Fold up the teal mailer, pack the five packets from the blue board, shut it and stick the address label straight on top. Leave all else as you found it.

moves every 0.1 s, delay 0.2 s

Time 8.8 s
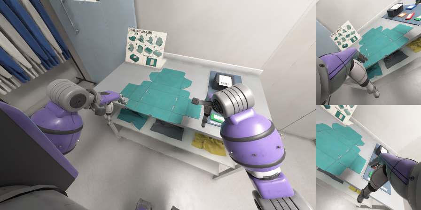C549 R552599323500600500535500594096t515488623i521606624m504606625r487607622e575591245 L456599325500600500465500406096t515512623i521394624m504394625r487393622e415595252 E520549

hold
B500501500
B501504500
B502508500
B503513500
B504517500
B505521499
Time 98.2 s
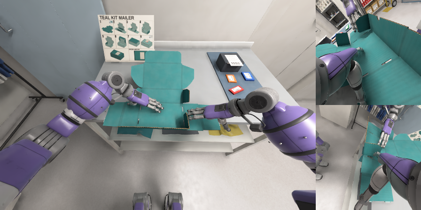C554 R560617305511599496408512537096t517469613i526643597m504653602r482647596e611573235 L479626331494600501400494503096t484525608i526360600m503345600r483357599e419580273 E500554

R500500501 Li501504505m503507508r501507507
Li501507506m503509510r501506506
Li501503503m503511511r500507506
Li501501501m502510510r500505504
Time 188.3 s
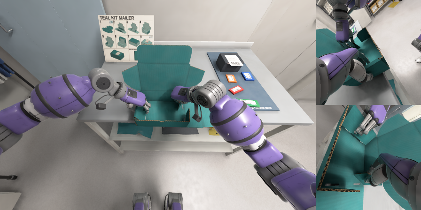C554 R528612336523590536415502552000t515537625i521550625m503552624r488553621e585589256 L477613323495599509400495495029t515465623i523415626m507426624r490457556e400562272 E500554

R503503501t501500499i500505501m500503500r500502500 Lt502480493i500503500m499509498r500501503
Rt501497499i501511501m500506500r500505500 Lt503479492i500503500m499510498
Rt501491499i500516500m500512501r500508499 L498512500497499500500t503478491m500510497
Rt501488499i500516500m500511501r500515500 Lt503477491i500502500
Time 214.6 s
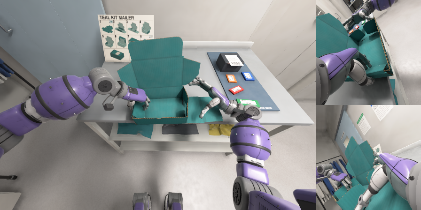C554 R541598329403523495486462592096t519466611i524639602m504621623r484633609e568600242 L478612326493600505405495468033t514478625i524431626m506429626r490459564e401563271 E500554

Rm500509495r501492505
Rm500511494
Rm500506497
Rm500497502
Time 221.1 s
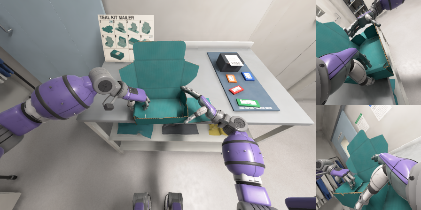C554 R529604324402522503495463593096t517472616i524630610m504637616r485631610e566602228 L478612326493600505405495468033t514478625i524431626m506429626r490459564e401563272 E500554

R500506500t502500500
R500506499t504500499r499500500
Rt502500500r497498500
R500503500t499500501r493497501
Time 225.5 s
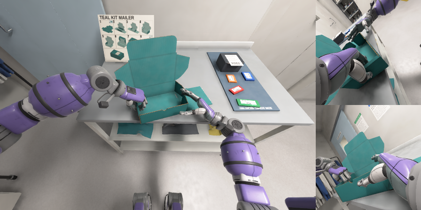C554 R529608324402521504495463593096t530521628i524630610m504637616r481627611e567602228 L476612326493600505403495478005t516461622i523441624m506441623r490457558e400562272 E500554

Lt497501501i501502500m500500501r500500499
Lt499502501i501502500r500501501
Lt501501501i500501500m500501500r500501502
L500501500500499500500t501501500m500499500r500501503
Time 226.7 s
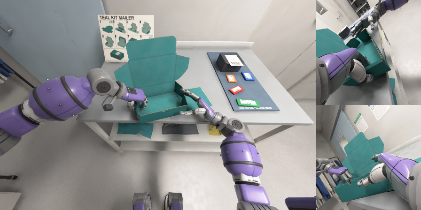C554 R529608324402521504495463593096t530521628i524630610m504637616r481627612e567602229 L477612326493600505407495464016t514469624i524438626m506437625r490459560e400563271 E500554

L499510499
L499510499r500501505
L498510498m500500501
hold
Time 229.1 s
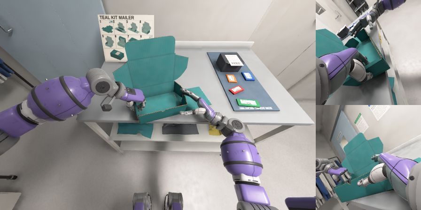C554 R529607324402521504495462593096t530521628i524630610m504637616r481628611e567602228 L475612326492600505406494466003t515463623i524446623m505445623r490457558e399563270 E500554

Lt505464480m500512494
hold
hold
hold
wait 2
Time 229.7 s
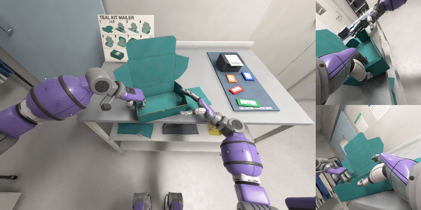C554 R529608324402521504495462593096t530521628i524630610m504637616r481628611e567602228 L475612326492600505406494465003t515463623i523445624m505444623r490456556e399562270 E500554

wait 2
L500502500t503470485i498510496m500509496
L500504500t503474488i498508497m500507497
L500505501500499500500t502477490i499506498m500506498
L500504501t502479491i499505498m500505498
L499506500500499500500t501481492i499504498m501504499
L499508500t501482493i499504499m501503499
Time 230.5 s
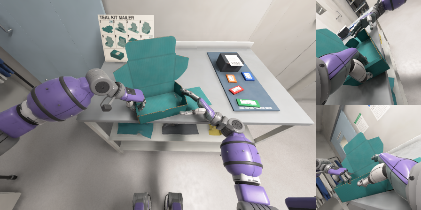C554 R529608324402521504495462593096t530521628i524630610m504637616r481627611e567602229 L475613326492600505407495465004t514463623i523445624m505444623r490456556e399563270 E500554

L499509500t501483493i500503499m500502499
L499510500t501483494
L499511500i500502499m500502500
L499512500t502484495i499503499m500503499
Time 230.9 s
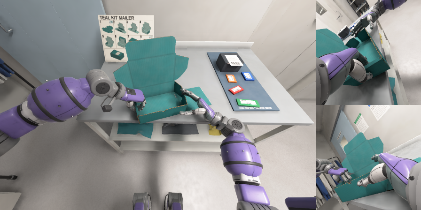C554 R529608324402521504495462593096t530521628i524630610m504637616r481627611e567602229 L475613326492600506407495465005t515464623i523445624m506444623r490456555e399563270 E500554

Lt502484495
hold
Lt502484494
hold
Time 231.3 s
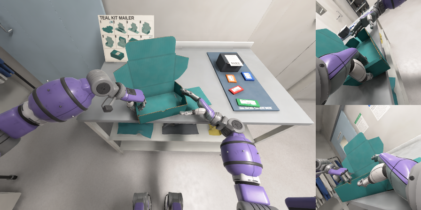C554 R529608324402521504495462593096t530521628i524630610m504637616r481627611e567602229 L476613326492599506407495465005t515465624i523445623m506444623r490456555e399563270 E500554

hold
R502489501 L498509499t503474489i499507497m499507496r500501502
R504479502 L498507499t505463481i498513494m499513493
R505474503 L498505499t505463480
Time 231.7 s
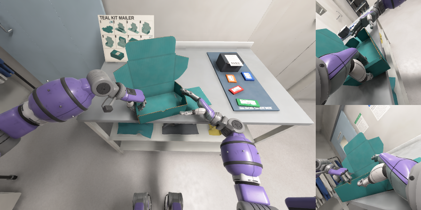C554 R529607324402521503495462593096t530521628i524630610m504637616r481627611e567602228 L476613326492599507407495465005t515465624i523446623m506444623r490456555e399563270 E500554

R507474502 L499503499t506462480i497515494m499514493r500500501
R518477498 L499501499i497515493e498496500
R531482493 L499500499
R541485489 Li499516492m500515492
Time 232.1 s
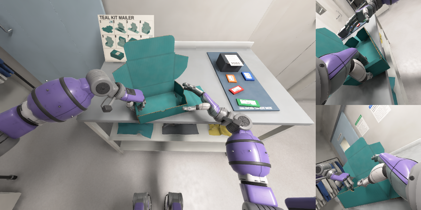C554 R532596324402521503495463593096t530521628i524630610m504637616r481627612e572600228 L475613326492599506407494465003t515463623i521445624m505444623r489456555e399562270 E500554

R546487488
R549487487 L500500500
R544488488500499499500 Lt504465480i497518491
R529491492500497494500 L499500499500502500500
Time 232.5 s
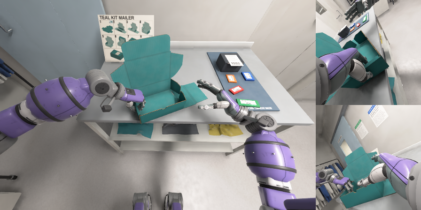C554 R552589319402521504495463593096t530521628i524630610m504637616r481627612e582597225 L475613326492600505407495464003t516462623i523444624m505445623r490457555e398562270 E500554

R513493496499496488500 L499500497500504500500
R504494498499495484500 L498500496500504500500
R503494497499494483500 L498500496500505500500
R503495497499494484500 L499501497499505500500
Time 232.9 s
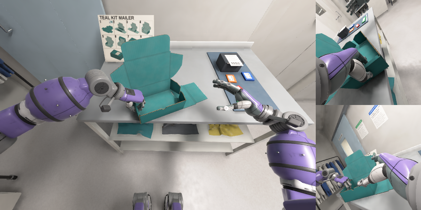C554 R560587316406533500487464593096t530521628i524630610m504637616r481627612e592591225 L475613325493600505406495468003t516462623i522444624m505445623r490457555e398562269 E500554

R503495498499494484500 L499500497499505500500
R503495498499494484500 L499500496500505500500
R502494498499494483500 L498500496500505500500t502465481
R502495497499495484500 L498501496500505500500
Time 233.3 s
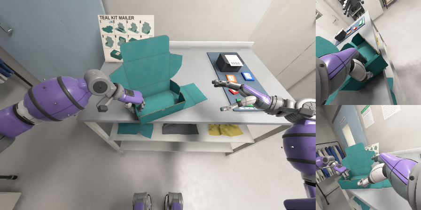C554 R562585315417555491471471591096t530521628i524630610m504637616r481627612e601584228 L474613323493600505403495474003t516462623i522443624m505445623r490457555e397561269 E500554

R503495497500495484500 L498500497500505500500
R502495497499494484500 L499500497500505501500
R502495498499494484500 L499500497500505501500
R502495498499494484500 L499500496500505500500
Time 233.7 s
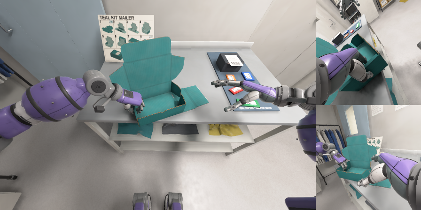C554 R564584313433573484458481588096t530521628i524630610m504637616r481627612e608577231 L473613322494600506402495481003t516462623i522443624m505446623r490457555e397561269 E500554

R502495497499494484500 L498500496500505500500
R502495497499494484500 L498500496500505500500t501466481m501513492
R502497498500494484500 L498500497500505500500
R503502501503491488500
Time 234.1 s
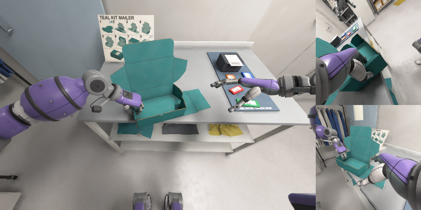C554 R565582312454586478447494584096t530521628i524630610m504637616r481627612e614568236 L473613320494600507401495489003t516462623i522443624m505446623r490457555e397561269 E500554

R504508504505487491500 Lt499465481m496513493
R504512505506485493500
R504512506506485494500
R504512506506485494500
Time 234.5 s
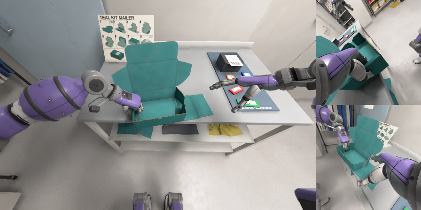C554 R567584313474594477434500575096t530521628i524630610m504637616r481627612e615565241 L472613320494600507400495492003t516462623i522444624m509445623r490457555e396560268 E500554

R504512505506485493500
R504513505506484493500
R504513505506485493500
R504513505506485494500
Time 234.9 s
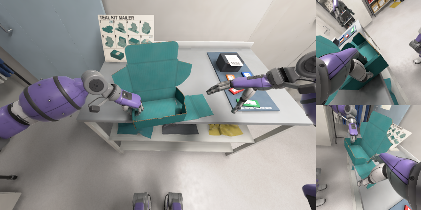C554 R570590315488597481419501558096t530521628i524630610m504637616r481627612e614565246 L472613320494600507400495492003t516462623i522444624m509445623r490457555e396560268 E500554

R505512505506485493500
R504512505506485493500
R504513505506485493500
R504513505505485494500
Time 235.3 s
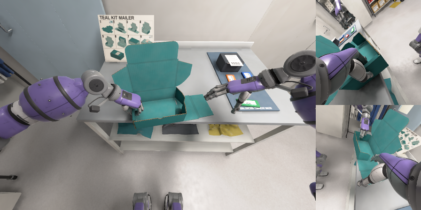C554 R572595318501599488408506538096t530521628i524630610m504637616r481627612e612566249 L472613320494600507400495492003t516462623i522444624m509445623r490457555e396560268 E500554

R505512505505485494500
R503507503504491496500
Lm496514492
hold
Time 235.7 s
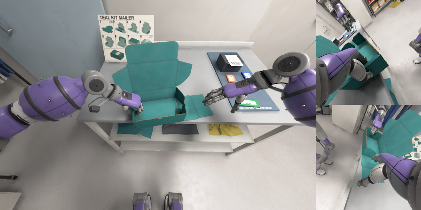C554 R574600320511599497402512518096t530521628i524630610m504637616r481627612e611566252 L472613320494600507400495492003t516462623i522444624m509445623r490457555e396560268 E500554

hold
Rt487473497i502509492m500514488r503511493
Rt489469496r502513490
Rt491467493i502508492m500512490r501512491
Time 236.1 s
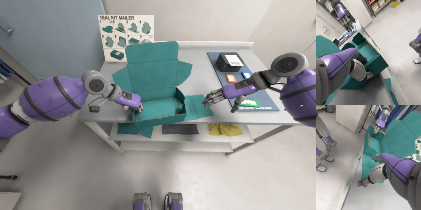C554 R574601320512599498402512518096t529520628i524630610m504637616r481627611e611566252 L472613320494600507400495492003t515462623i522444624m508445623r490457555e396560268 E500554

Rt496468488i501506493m500506495r500508493
Ri501505494r500505495
Rr500503497
Rt500495497m500500499r500502498
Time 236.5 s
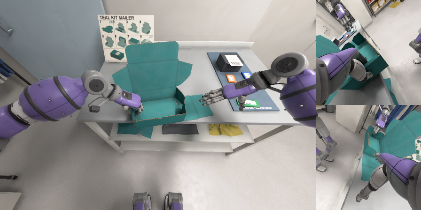C554 R574601320512599498402512518096t518478619i526641600m504653602r482643600e611566252 L472613320494600507400495492003t515462623i522444624m508445623r490457555e396560268 E500554

Rm500501499
Rm500502497 Lt501466482m497515492
hold
hold
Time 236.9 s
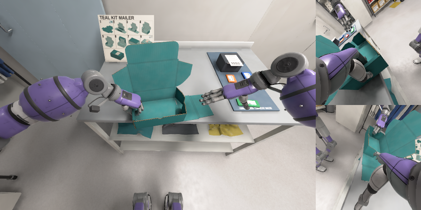C554 R574601320512599498402512518096t517469614i527643597m504653602r482645597e611566252 L472613320494600507400495492003t516462623i522444624m508445623r490457555e396560268 E500554

R498507520500501500500m500503496
R496514541500502500500
R494516551500503500500
R493516551500504499500
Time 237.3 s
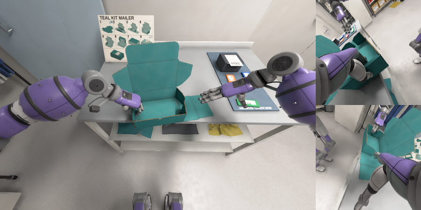C554 R573604331512599497403512520096t517469614i527643597m504654602r483645597e607568259 L472613320494600507400495492003t516462623i522444624m509445623r490457555e396560268 E500554

R488516546501504499500
R481517539501503500500
R470519530501503500500
R462519522501503499500
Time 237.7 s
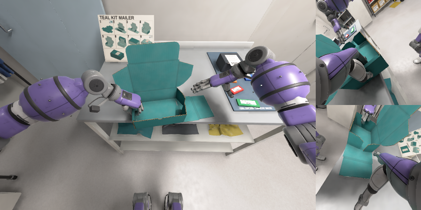C554 R567612349511599496404512525096t517469614i527643597m504654601r482645597e594568275 L472613320494600507400495492003t516462623i522444624m509445623r490457555e396560269 E500554

R463514513501503499500
R469509507
R474506504501500500500 Lm496516491
R475506503
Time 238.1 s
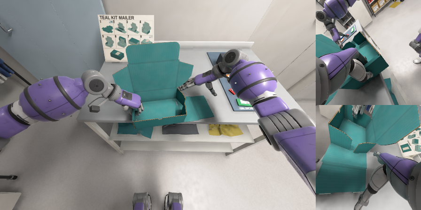C554 R554617354512599496405513528096t517469614i527643597m504654601r483645597e584570281 L473613320494600507400495492003t516462623i522444624m509445623r490457555e396560268 E500554

R481505499
R490503495500501500500
R499501491500502500500
R504500488500502501500
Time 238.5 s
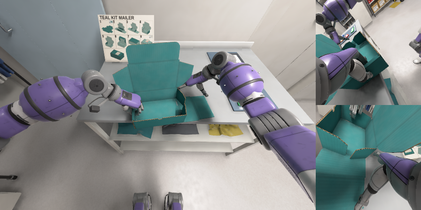C554 R546619353512599496405513528096t517469614i527643597m504654601r483645597e581572281 L472613320494600507400495492003t515462623i522444624m507445623r490457555e397560268 E500554

R506500487500502501500
R506500486500502500500
R505500487500502500500
R506500487500502500500i501500500
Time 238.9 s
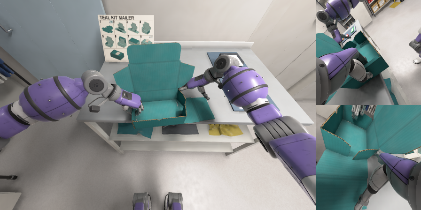C554 R548619348512599496406512531096t517469614i526643597m504655601r483645597e585575275 L472613320494600507400495492003t514463623i522445624m507445623r489457555e396560268 E500554

R506500487500502500500
R505500488500502500500i502500500 Lt504465481i498516492m498515492
R503500493
R501501497
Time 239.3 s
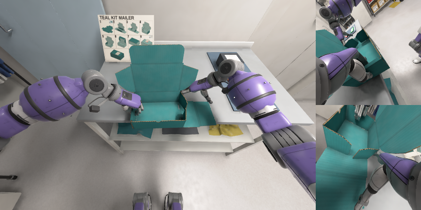C554 R550619342512599496407512535096t517469614i527644597m504655601r483645597e589577270 L472613320494600507400494492003t513463624i519446623m507445623r489456555e396560269 E500554

Ri501499500 Lt505464481i501518491
R500500500
R502499500i500499500
R512498500500501500500i499501499 Li497512494m498515491
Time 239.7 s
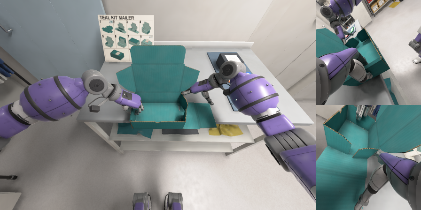C554 R551619342512599496407512535096t517469614i528642597m504655601r483645597e590577269 L472613320494600507400494492003t513464624i523447623m507445623r489456555e396560269 E500554

R523497499500502500500 Lt505463480i497510495
R530495494500503500500
R529494486500504500500 Lt506464481i497513494m502512494
R520493474500505500500
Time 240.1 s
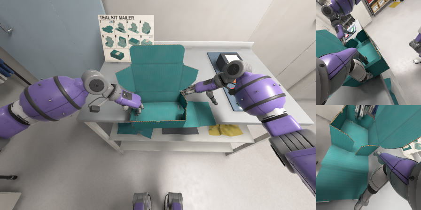C554 R559617341511599496408512537096t517469614i527643596m504655601r483645597e594575267 L472613320494600507400495492003t513464624i524446623m502445623r489456555e396560268 E500554

R507494465500505500500
R492496470499503500500 Li497514493m500514492
R482498479
R480499485
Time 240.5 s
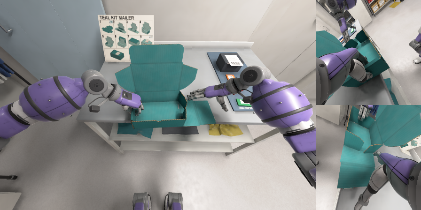C554 R561615328511599495411512543096t517469614i527643596m504655601r483645597e602575255 L472613320494600507400495492003t514463624i522445624m506445623r490456555e396560269 E500554

R483499489500500500500 Li498516492m499515491
R486500491
R487499491
R487499492 Lt506464481i497514494m501512493
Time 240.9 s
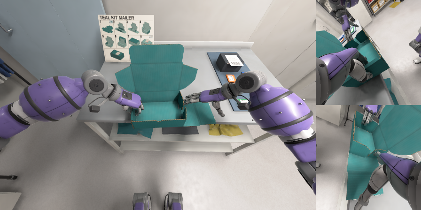C554 R554614323511599495411512543096t517469614i526643596m504655601r483645597e602577253 L472613320494600507400495492003t513463624i524446623m503445623r490457555e396560269 E500554

R489499493m501502497
R498500499m502505493
R509501504
R517501509m501505493
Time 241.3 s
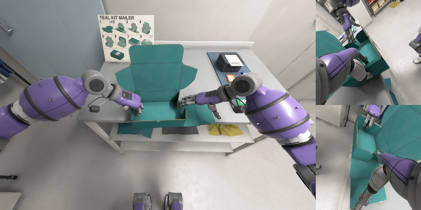C554 R551614321511599495411513543096t517469614i526643596m504656600r483645597e602578252 L472613320494600507400495492003t513463624i524445624m503445623r490457555e396560269 E500554

R520501508500499500500m499499502
R521501500500494500500m499496505
R519501490500489500500m499495506
R514501481500485500500m500496505
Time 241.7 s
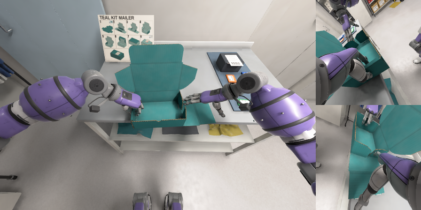C554 R559614323511599495409512540096t517469614i526643596m505657597r483645597e604575252 L472613320494600507400495492003t514463624i524445624m503445623r490457555e396560268 E500554

R509501475500482500500
R505500473500481500500
R503500474499482500500 Lt507464481i496515493m502513493
R494500485499489500500
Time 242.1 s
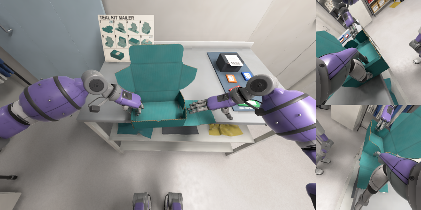C554 R564615314512599499402512516096t517469614i526643596m505653602r483645597e609572247 L472613320494600507400495492003t514463624i524445624m503445623r490457555e396560269 E500554

R485500498
R482500506 Li496516492m500514492
R485500510
R487500510m499501499 Li498517491
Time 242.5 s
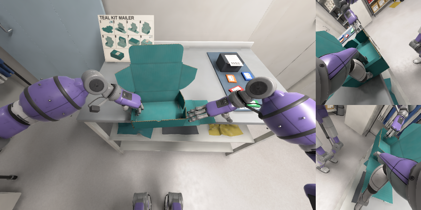C554 R558615312512599499401512506096t517469614i526643596m505653603r483645597e608573248 L472613320494600507400495492003t514463624i520445624m506445623r490457555e396560269 E500554

R488500507m499501498 Li501519491
hold
R499501499i501500501
R508500495i501499502m501500500 Lt505464481i499517492m498514492
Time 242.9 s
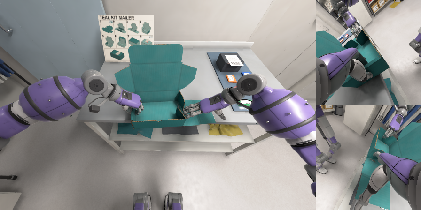C554 R555615314512599499401512506096t517469614i526642597m504653601r483645597e605575252 L472613320494600507400495492003t515463624i521445624m507445623r490457555e396560268 E500554

R517500492
R530500489i501500500
R538500488i500501498 Li501519490m502512493
R527499492i499502498 L500500500
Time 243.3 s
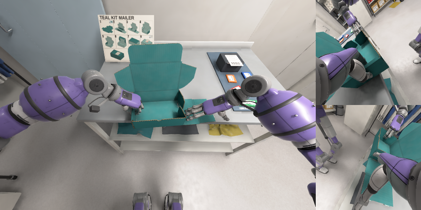C554 R562615311512599499401512506096t517469614i527642599m505654601r483645597e609572247 L473613320494600507400495492003t513463624i518445624m502445623r490457555e397560268 E500554

hold
R501500500 Lt504465481i498517491m502511494
hold
R500500504 Lt502464481i496515493
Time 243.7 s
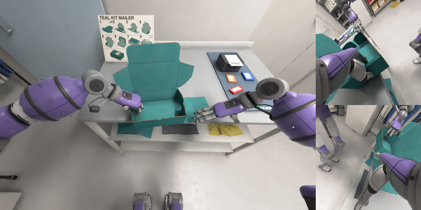C554 R569615309512599499401512506096t517469614i526644597m505654601r483645597e612569243 L473613320494600507400495492003t517464624i527446623m503446622r490457555e397560268 E500554

R500500521500504500500 Li493512495
R501500541500507500500
R501500552500509499500 Lt503465481i496516492m502513493
R500500552500509499500
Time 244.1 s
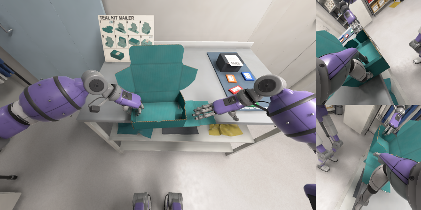C554 R569615320512599498402512513096t517469614i526644597m505654601r483645597e609571250 L472613320494600507400495492003t515463624i524445624m503444623r490457555e396560269 E500554

R497500551501508500500
R493501549501507500500
R483503546501506500500
R473505541501504499500
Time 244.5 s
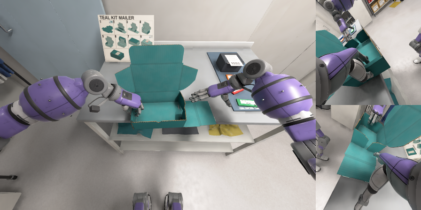C554 R567615342512599496404512524096t517469614i526644597m505654601r483645597e598571267 L472613320494600507400495492003t516463624i527446624m505445623r490457555e396560269 E500554

R471506528501502499500
R472506516
R474506508
R474505505
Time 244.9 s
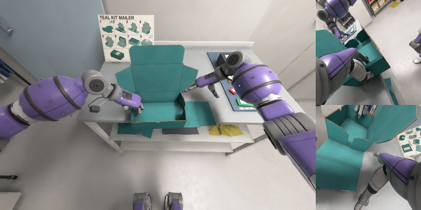C554 R556617352512599496404513527096t517469614i526644597m505654601r483645597e586571279 L472613320494600507400495492003t516463624i527446624m505445623r490457555e396560268 E500554

R479504502501501500500
R486503498
R495502493500501500500
R502501489500502500500
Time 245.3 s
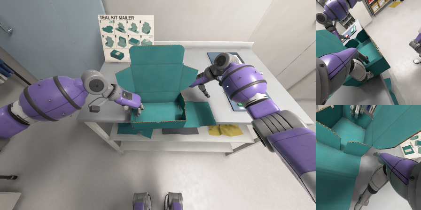C554 R547619352512599497405513528096t517469614i526644597m505654601r483645597e582572280 L472613320494600507400495492003t516463624i527446624m505445623r490457555e396560268 E500554

R505501487 Li493517492
R506500487500501500500
R506500487500502500500
R505500487 Li498519490
